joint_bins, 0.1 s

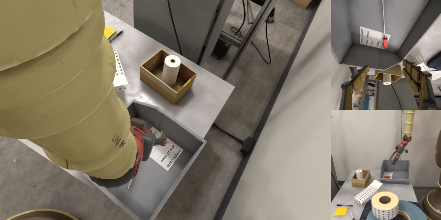R joints 18 41 51 83 -39 -31 5, 607 -94 642, 55 16 -82, -28 96 0, 99. Torso joints 231. Camera 407 -223 1200, 45 18 -87, 55 -83 11

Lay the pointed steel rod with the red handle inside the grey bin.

129 123 129 132 129 128 126 255 128
